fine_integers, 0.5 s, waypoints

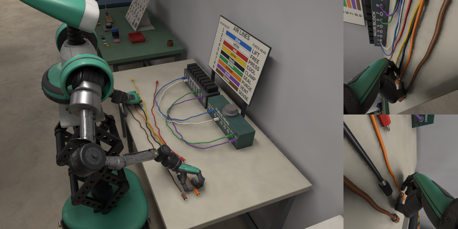R 357 -507 1, 3 -67 -74, 100 4 -1, 8, tips 17 30 106, 18 64 107, 6 43 74, -10 40 66, -21 39 60. L 261 207 2, -2 66 -76, -100 -4 -1, 7, tips 16 -31 106, 18 -63 108, 7 -44 74, -10 -40 66, -22 -39 60. Base. Camera 6 -1169 982, 27 74 -61, 94 -35 0
35669,-50666,112,17437,18282,-6824,808,1709,3039,10625,1779,6375,10728,644,4320,7403,-984,4037,6625,-2141,3923,5959,26107,20699,167,-18495,17643,6799,696,1610,-3141,10628,1770,-6313,10774,653,-4361,7434,-993,-4002,6616,-2166,-3914,5972,0,0,0

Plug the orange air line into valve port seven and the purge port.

35789,-50820,9,17435,18294,-6853,22,1702,3537,10629,1879,5741,10770,661,4326,7332,-991,4048,6569,-2124,3924,5969,26417,20493,148,-17963,18073,6601,0,1732,-3644,10642,1876,-5599,10824,644,-4389,7414,-998,-4009,6549,-2147,-3915,5982,6,0,2
